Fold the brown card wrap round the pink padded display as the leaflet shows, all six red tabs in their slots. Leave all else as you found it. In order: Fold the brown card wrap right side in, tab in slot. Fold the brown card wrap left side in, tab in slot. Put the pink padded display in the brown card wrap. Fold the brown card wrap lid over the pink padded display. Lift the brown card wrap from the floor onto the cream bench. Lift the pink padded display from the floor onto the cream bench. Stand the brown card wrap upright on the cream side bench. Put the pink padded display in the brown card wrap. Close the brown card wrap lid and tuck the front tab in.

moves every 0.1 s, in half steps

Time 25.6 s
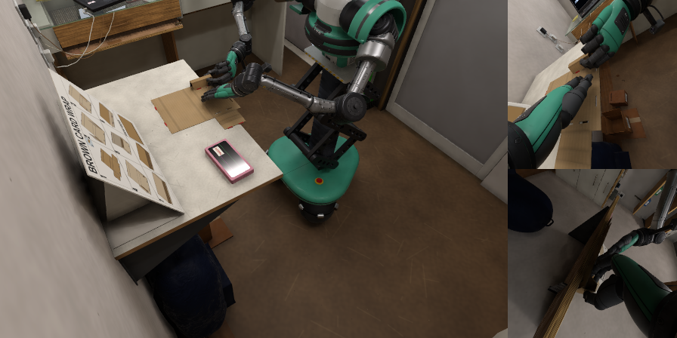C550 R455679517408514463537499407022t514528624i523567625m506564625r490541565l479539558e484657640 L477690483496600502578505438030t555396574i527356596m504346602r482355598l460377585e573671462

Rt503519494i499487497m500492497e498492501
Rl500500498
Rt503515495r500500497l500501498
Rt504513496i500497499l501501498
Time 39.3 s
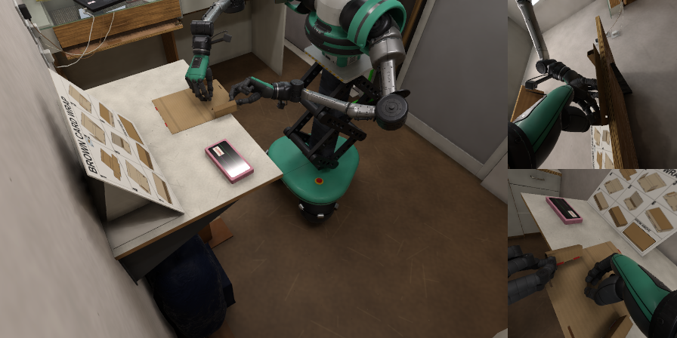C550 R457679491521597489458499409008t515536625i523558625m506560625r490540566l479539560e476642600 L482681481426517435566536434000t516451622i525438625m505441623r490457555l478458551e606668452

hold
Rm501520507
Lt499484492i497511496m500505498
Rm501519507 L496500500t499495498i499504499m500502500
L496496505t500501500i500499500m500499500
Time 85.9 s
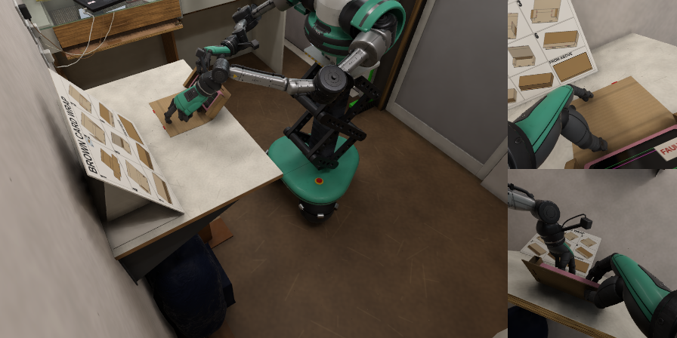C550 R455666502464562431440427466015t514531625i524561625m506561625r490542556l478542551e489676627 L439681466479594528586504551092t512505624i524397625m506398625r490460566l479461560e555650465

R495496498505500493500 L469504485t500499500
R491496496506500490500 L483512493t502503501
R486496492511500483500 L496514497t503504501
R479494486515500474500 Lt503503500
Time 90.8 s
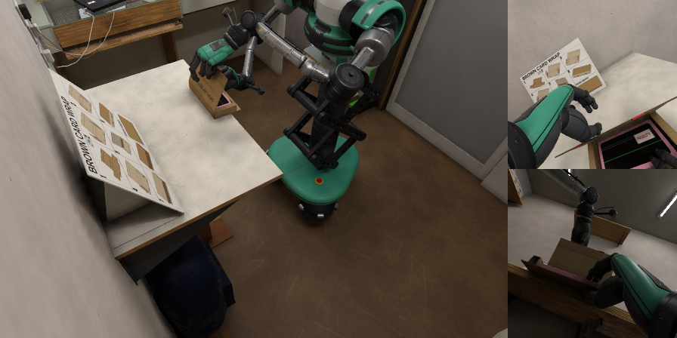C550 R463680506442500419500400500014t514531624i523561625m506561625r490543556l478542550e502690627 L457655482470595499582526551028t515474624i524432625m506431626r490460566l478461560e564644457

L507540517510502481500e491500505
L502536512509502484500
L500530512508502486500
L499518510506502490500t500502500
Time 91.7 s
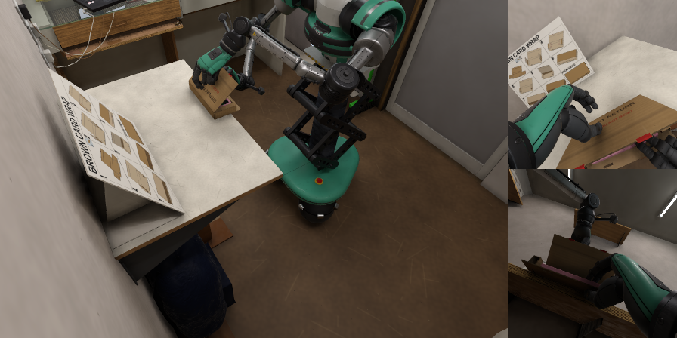C550 R463680506442500419500400500014t514531624i523561625m506561625r490543556l478542550e502690627 L459663485484598507586511551028t515475624i524432625m506431626r490460566l478461560e561645459

Rt502513496i499495498m500493497
Rt500502500i500499500m500499500 Lt500503500
Rt500499500i500501500m500501500
Rt500499500i500502500m500502500
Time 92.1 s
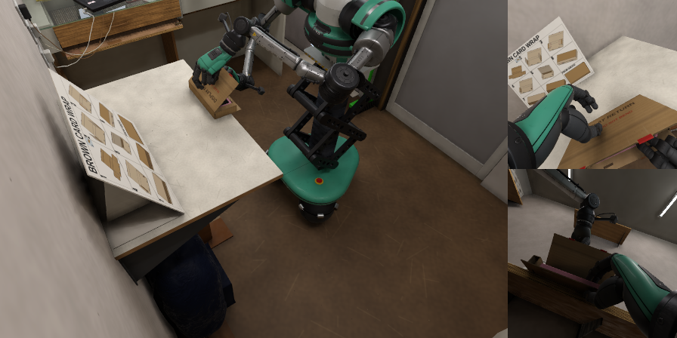C550 R463680506442500419500400500018t514529625i523561625m506562625r490543556l478542550e502690627 L459663485484598507586511551029t515476624i524432625m506431626r490460566l478461560e561645459

Rt500499500i500503500m500502500 L500500500
Rt500499499i500503500m500503500
Rt501494499i500508500m500508500r500498502l500499502 Lt500501501
Rt502488499i500513501m500513500r500499503l500499503
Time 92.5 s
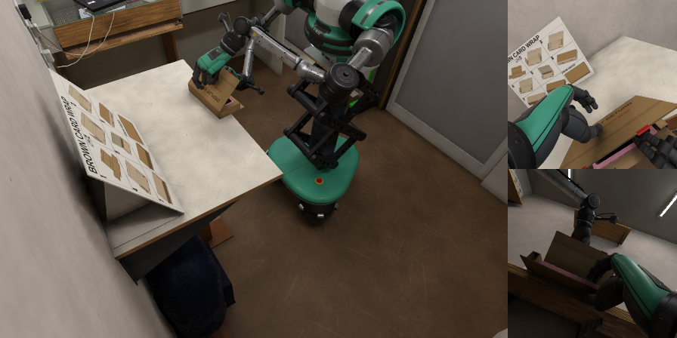C550 R463680506442500419500400500029t514524624i523568625m506568625r490542557l478541552e502690627 L458663485484598507586511551030t515476624i524432625m506431626r490460566l478461560e561645459

Rt502483500i500516501m500516500r500498507l501498506
Rt501489500r500500505l501499503
Rt500495500r500499503 Lt500499500
Rr500500502l500500502
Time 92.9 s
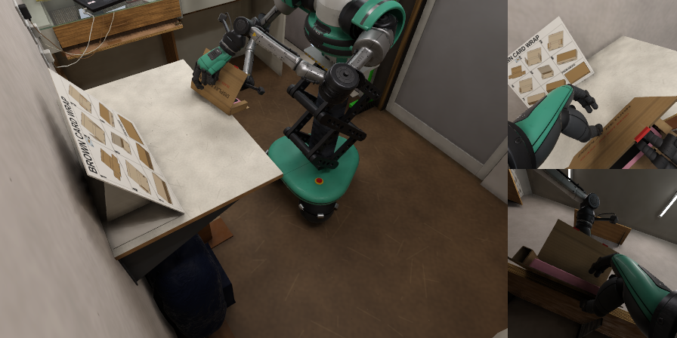C550 R463680506442500419500400500055t515511624i523581626m506582625r490541563l478540556e502690627 L458664485484598507586511551030t515476625i524432625m506431626r490460566l478461560e561645459

Rt500501500m501500500r500500502l500500503
Rr500500502l500500502
R503500501r500500502l500500502
R504500503r500499501
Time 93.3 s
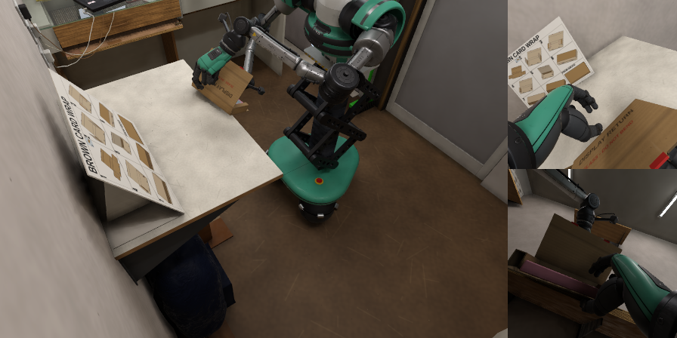C550 R463680506442500419500400500055t515512624i523582626m507582625r490541565l478540559e502690627 L458663485484598506586511551029t515476625i524432625m506431626r490460566l478461560e561645459

R508502507r500499501 L501502502502498499500
R521504514l501499501 L506510506503496496500
R537506523 L507518510505494493500
R556506536 L504522511506498490500
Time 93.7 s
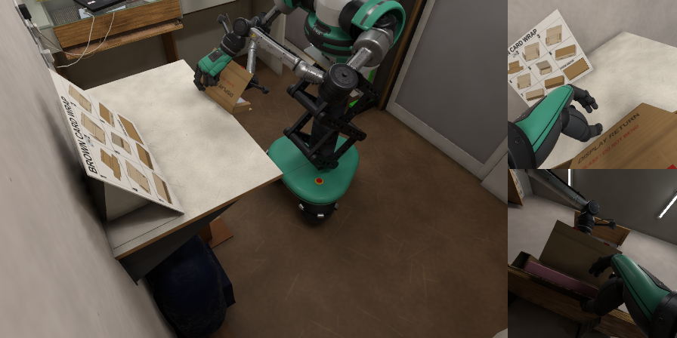C550 R467681509442500419500400500055t515512624i523582626m507582625r490540566l479539560e503690630 L459666486486599508585507553029t515476625i524432625m506431626r490460566l478461560e560645459

R564502543 L498524513508502489500
R564496543 L493524513508502486500
R556492527504504498500 L488522507507502487500
R542490498511512492500 L479518495506502490500
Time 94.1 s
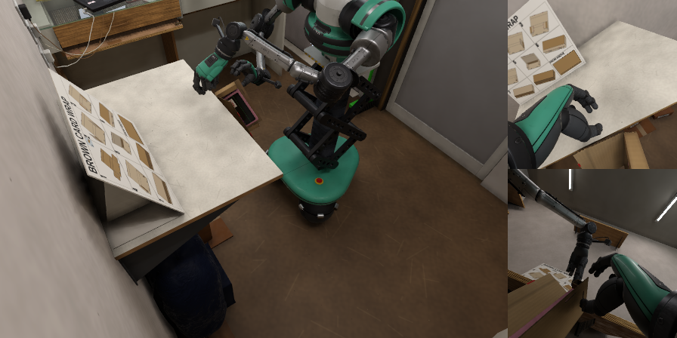C550 R481681516440503420498400498055t515512624i523582626m507582625r490540566l479539560e508691639 L458671489496599514585496552029t515476625i524432625m506431626r490460566l478461560e557646462

R530492472518518483500 L472516486508502489500
R525492462522522481500 L470516482514502479500
R522492461520522482500 L477518487519504472500
R512490464517518486500 L486520496522506465500
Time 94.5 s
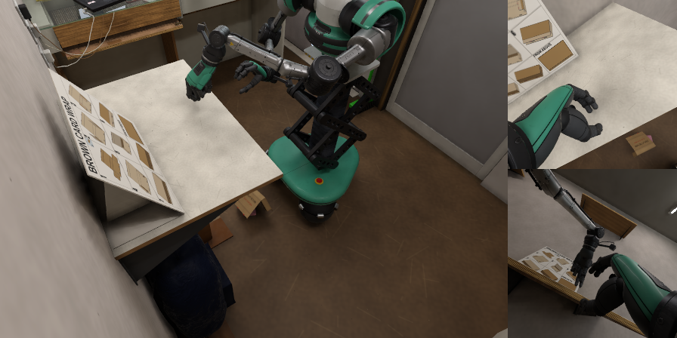C550 R485680509430522432484402485055t515512624i523582626m507582625r490540566l479539560e517698632 L453675486513596524584476549029t515476625i524432625m506431626r490460566l478461560e550644468

R501490468514514488500 L496518500521506468500
R485488476 L501516502513504482500
R480490484 L503512501
R486492492 L504510500
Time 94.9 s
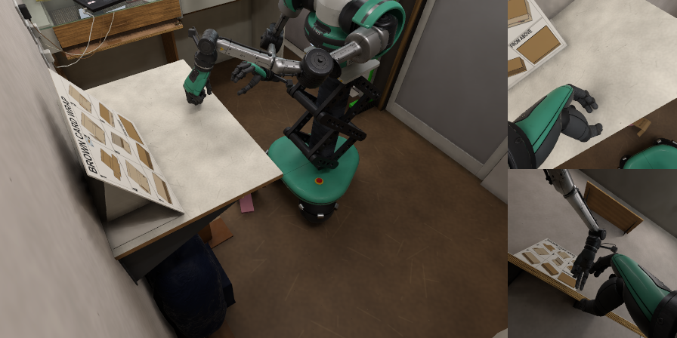C550 R482678505428528436479404482055t515512624i523582626m507582625r490540566l479539560e520702625 L454678487525592531582463544029t515476625i524432625m506431626r490460566l478461560e545642475

L503506501
hold
hold
hold
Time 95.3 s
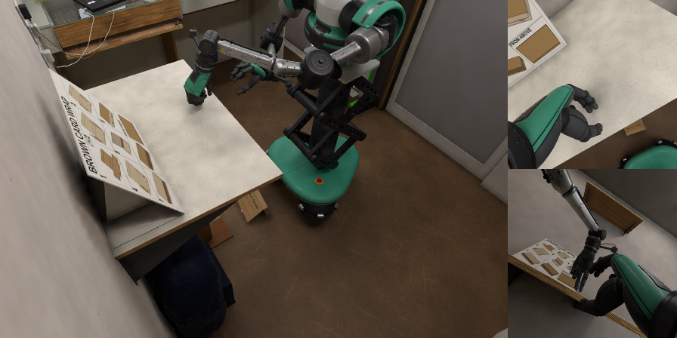C550 R482678505428528436479404482055t515512624i523582626m507582625r490540566l479539560e519701625 L454679487525592531582463544029t515476625i524432625m506431626r490460566l478461560e545643474

hold
hold
R503500501
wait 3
R494556501519496494500t500496500i501504500m500504500 L526456502498502501500t500503500i500496501m500496500
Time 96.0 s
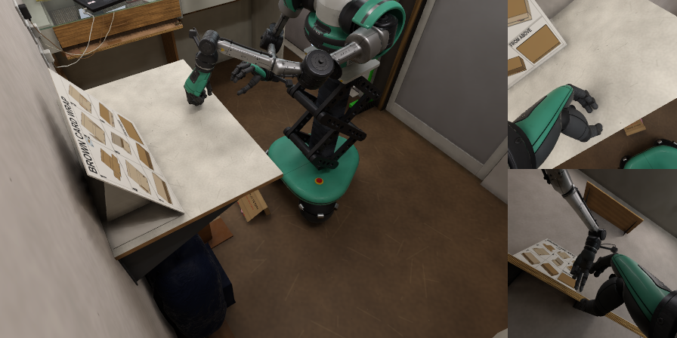C550 R482678505428528436479404482055t515512624i523582626m507582625r490540566l479539560e519701625 L454679487525592531582463544029t515476625i524432625m506431626r490460566l478461560e545643474

R490614503538492486500t500490500i501510500m500510500 L557420501496506502500t500509500i500490501m500490500e537478455
R492640511546490484500t500488500i500512500m500512500 L596428500494510506500t500514500i500486500m500486500
R495638521545490482500e491486534 L625468500492514507500t500517500i500483500m500483500
R498638530544490481500e486486537 L640494499491516505500t500517499i500484499m500484499
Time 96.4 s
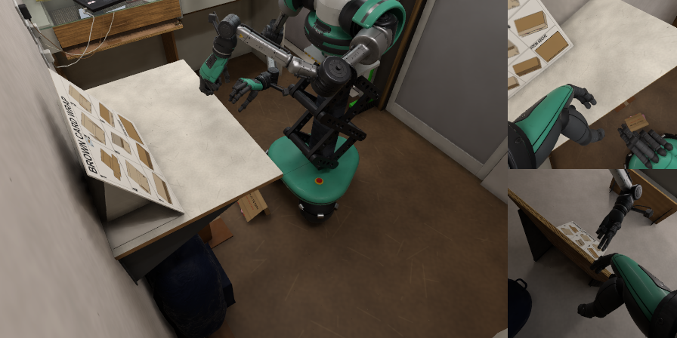C550 R481706507437553444471416454078t515501624i524594626m507593625r490540566l479539560e519699631 L471667487523594525586468540057t515489625i524417626m506417626r490460566l478461560e558643461

R499632537542488482500e484484534 L641498500491516505500
R502626545540488481500e484480534 L636512503491516505500m500495500
R505622554538488482500e483478532 L629532503491518505500t500502500i500498500
R506616561535490481500e480476531 L612566501492520502500
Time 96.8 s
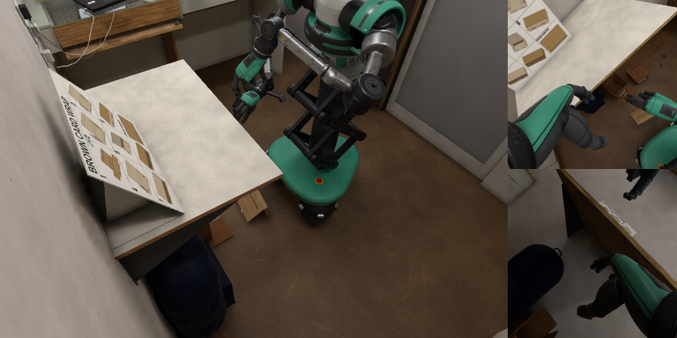C550 R482733517449575457466437430080t515499624i523594626m507594625r490540566l479539560e516696638 L499669487520597516592476532079t515500624i524406625m506406625r490460566l478461560e582648449

R510612568534490479500 L593596499492522502500
R508612578536490478500 L579614498492522502500
R511612587535490476500 L574616498492520502500
R510600590531490477500 L572618499493520504500
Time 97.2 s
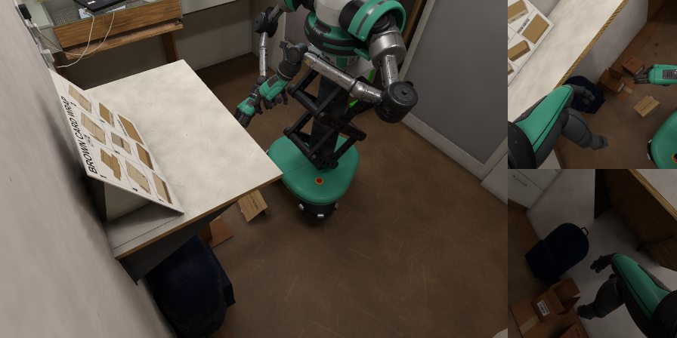C550 R484758533465590475464462415080t515499624i523594626m507594625r490540566l479539560e513690645 L517691486519598508596480519079t515500624i524406625m506406625r490460566l478461560e605653446

R510586590527492478500 L571618500493520504500
R509578595524494478500e476464527 L560622501495516503500
R510576606523496476500e476462527 L549626505497512504500
R507574617523498476500 L538632507498510505500
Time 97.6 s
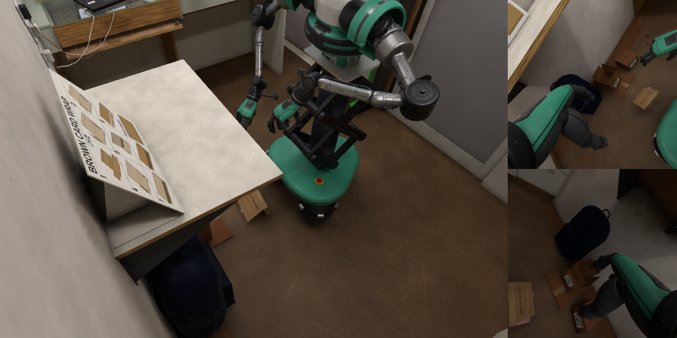C550 R487775554481598490463484408080t515499624i523594626m507594625r490540566l479539560e509684651 L530716486517599502598483508079t515500624i524406625m506406625r490460566l478461560e621653448

R506568624522500474500 L533634507498510505500
R500558630519502476500 L533632510500508504500e507530512
R496546627516504480500 L531632511500508504500e500536512
R496534609514506483500 L530632509500506504500
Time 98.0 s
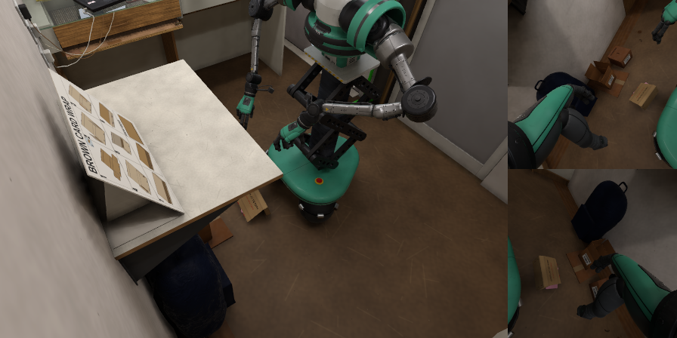C550 R489788581498600504461502408080t515499624i523594626m507594625r490540566l479539560e507676657 L537744488514599501599486502079t515500624i524406625m506406625r490460566l478461560e623659451

R494520581509506488500 L530634509500506504500
R494508544 L530634509498508505500
R498504517 L530632509498508505500
R501500502 L527620508500506504500
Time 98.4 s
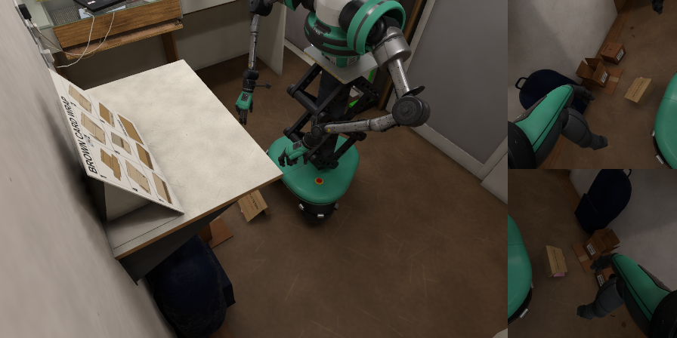C550 R488791592503600507459508409080t515499624i523594626m507594625r490540566l479539560e506673660 L544772490511599500599489496079t515500624i524406625m506406625r490460566l478461560e623671456

L523602505500504504500
L516578505499504503500
R500500500 L511556503499502503500
L505528502
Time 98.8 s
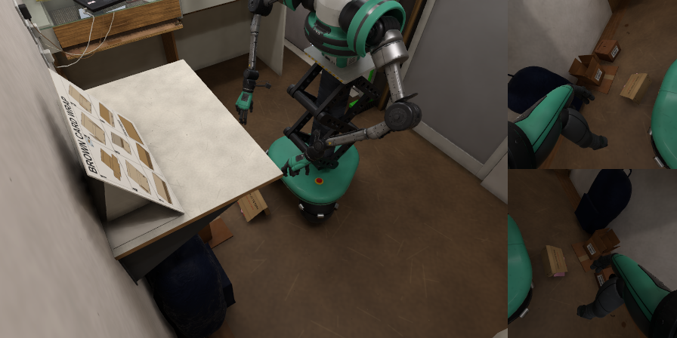C550 R488791592503600508459508409080t515499624i523594626m507594625r490540566l479539560e506673660 L548789491509600500599491492079t515500624i524406625m506406625r490460566l478461560e622680462

L504510500
hold
hold
hold
R500504500502500499500 L500502500
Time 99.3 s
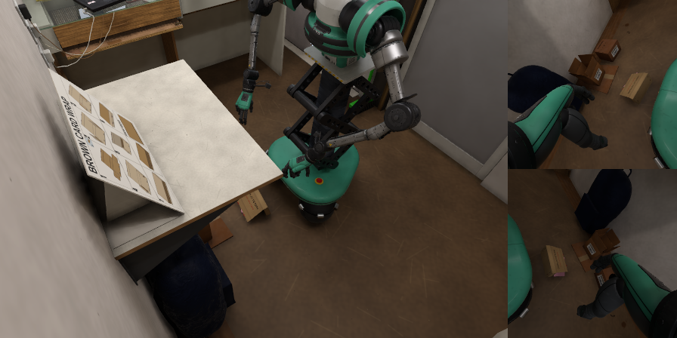C550 R488791592503600508459508409080t515499624i523594626m507594625r490540566l479539560e506673660 L548791491509600500599491493079t515500624i524406625m506406625r490460566l478461560e622681463

R503514501e502514499 L500514500e502516504
R503528501e505532504 L501528502e507534505
R504542503e507548508 L504544503e511550508
R500552500500500500500e507556505 L503552501501502497500e512558509
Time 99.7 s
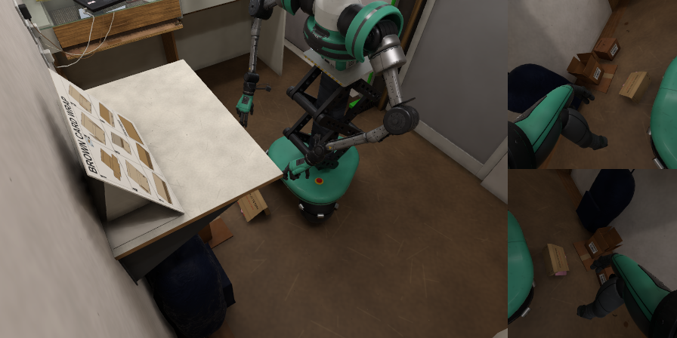C550 R489797593504600508459509409080t515499624i523594626m507594625r490540566l479539560e507679660 L549797492509600500599491493079t515500624i524406625m506406625r490460566l478461560e623687464

R501558502e508560502 L502558499e508560511
R501552502e504554503 L500550500500500500500e507556508
R500542500500500500500e503546505 L500544500e506550503
R500540500e501544506 L500540500e507546501
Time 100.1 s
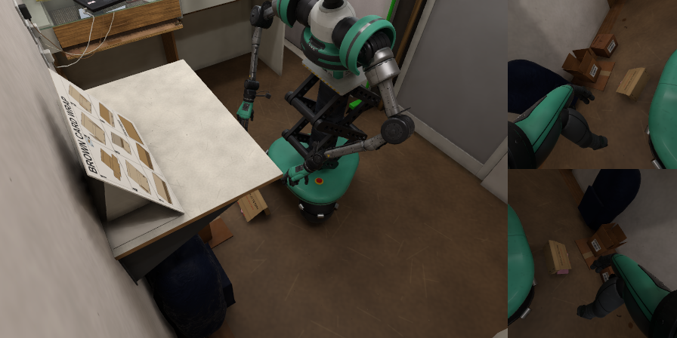C550 R489808593504600509459510409080t515499624i523594626m507594625r490540566l479539560e508690660 L549808492510600500599490492079t515500624i524406625m506406625r490460566l478461560e625699466

R500542500e501546506 L502542499e507548501
R500540500e501546506 L500542500e506548499
R500542500e501546506 L500542500e505548502
R500538500e500544504 L500538500e507546501
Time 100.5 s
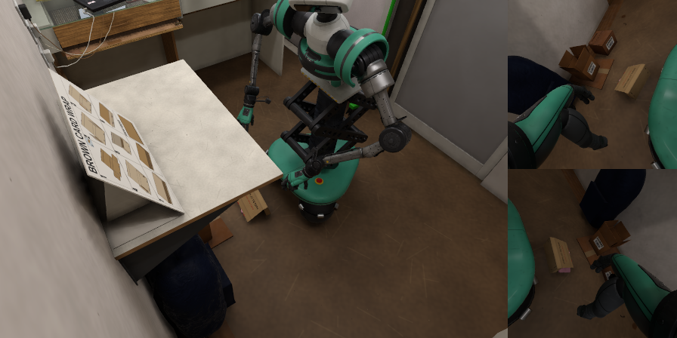C550 R489815593504600509459510409080t515499624i523594626m507594625r490540566l479539560e508700661 L549815492510600500599490492079t515500624i524406625m506406625r490460566l478461560e626709466

R497538499e500544504 L500540500e507546501
R496538497e501544506 L499540498e507548501
R497536499e502544508 L496534497e510546501
R496524497498500501500e501534511 L496522497498500501500e512540500
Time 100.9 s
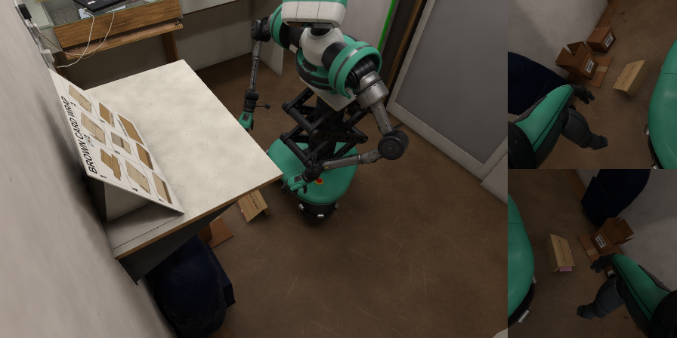C550 R489824593504600509459510409080t515499624i523594626m507594625r490540566l479539560e508709663 L549824492510600500599490492079t515500624i524406625m506406625r490460566l478461560e627719466

R495508498e502518508 L495508496e511524503
Re505506504
R500498500
hold
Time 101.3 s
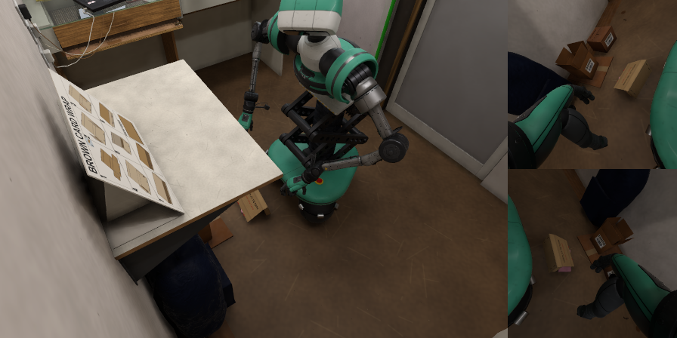C550 R488825592504600508459509409080t515499624i523594626m507594625r490540566l479539560e509711664 L548825491509600499599491492079t515500624i524406625m506406625r490460566l478461560e629721466

hold
hold
R503510501 L501508502
R504524503e504524500 L504524503e506526511
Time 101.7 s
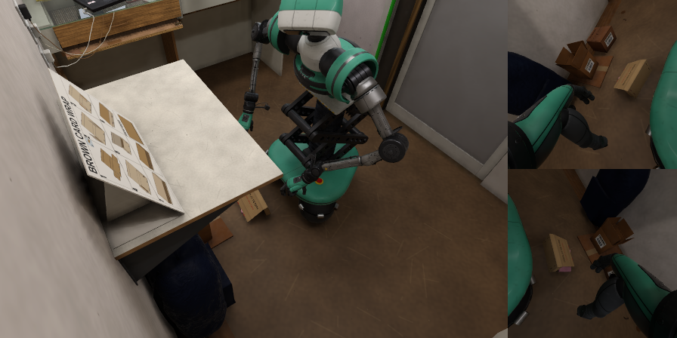C550 R488826592504600508459509409080t515499624i523594626m507594625r490540566l479539560e509712664 L548826491509600499599491492079t515500624i524406625m506406625r490460566l478461560e629722467

R505542504502500499500e505542502 L506544503502500499500e508546511
R506556503e505556502 L507558505e508558511
R500556500e504556500 L500556500e506556511
R500550500500500500500e504552500 L503550501e505552509
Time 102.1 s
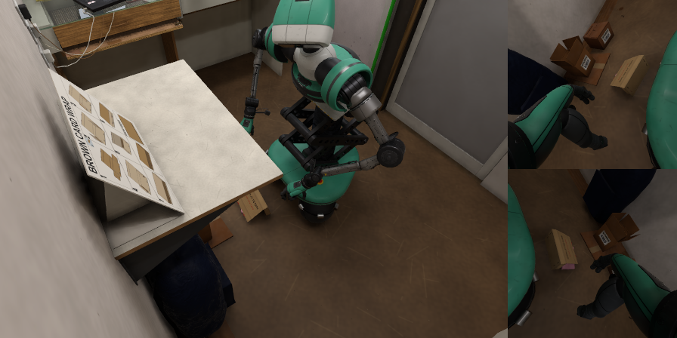C550 R489837593505599509459510409080t515499624i523594626m507594625r490540566l479539560e510722664 L549837492510600500599490492079t515500624i524406625m506406625r490460566l478461560e630732469

R500542500e504546503 L500542500500500500500e505548504
R500538500e502544504 L500540500e505546504
R497538499e502542504 L497538499e506546506
R494528497498500501500e503536505 L496528497498500501500e507540505
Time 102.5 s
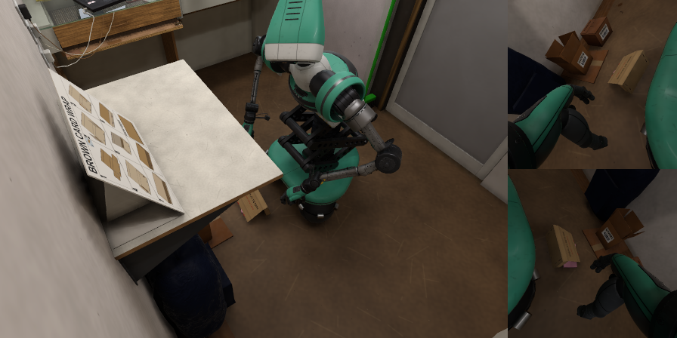C550 R489846593505599509459510409080t515499624i523594626m507594625r490540566l479539560e510731664 L549846492510600500599490492079t515500624i524406625m506406625r490460566l478461560e631742470

R494512497497500504500e506524506 L493512495e509526504
R496500497e506510503 L495500496498500501500
R499498498
hold
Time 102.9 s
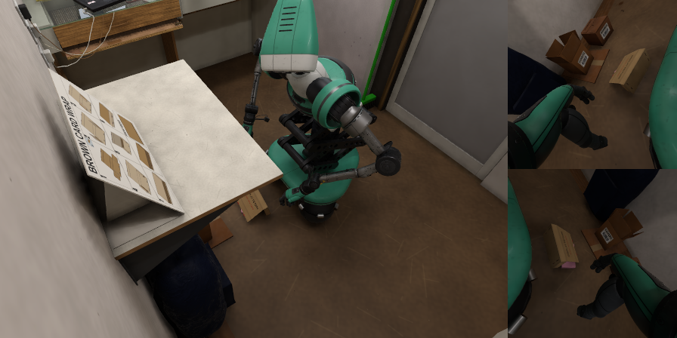C550 R488847592503600508459508409080t515499624i523594626m507594625r490540566l479539560e511734665 L548846491509600499599491492079t515500624i524406625m506406625r490460566l478461560e632745470

hold
hold
B501505500
B504517500
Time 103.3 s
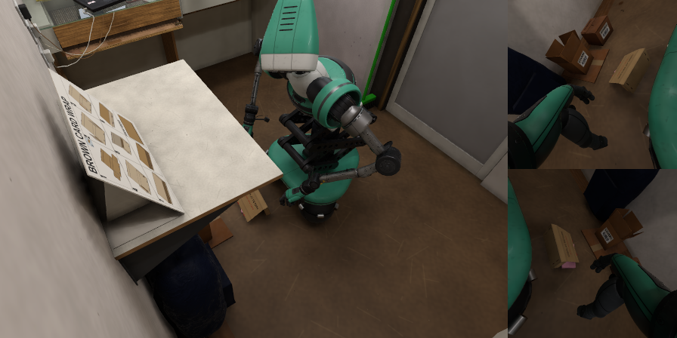C550 R488847592503600508459508409080t515499624i523594626m507594625r490540566l479539560e512734665 L548847491509600499599491492079t515500624i524406625m506406625r490460566l478461560e632745470

B507532500
L502504499501500502500 B509545500
B511553500
B513558500
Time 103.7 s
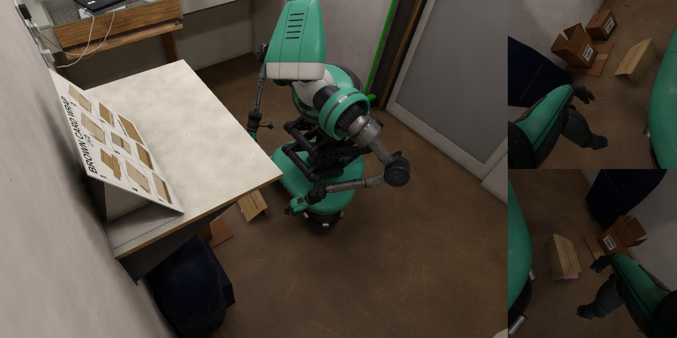C550 R494847575503600508459508409080t515499624i523594626m507594625r490540566l479539560e517734648 L554847474508600499599492492079t515500624i524406625m506406625r490460566l478461560e638745454

B513558500
R500500500 B512554500
B509546500
B507534500
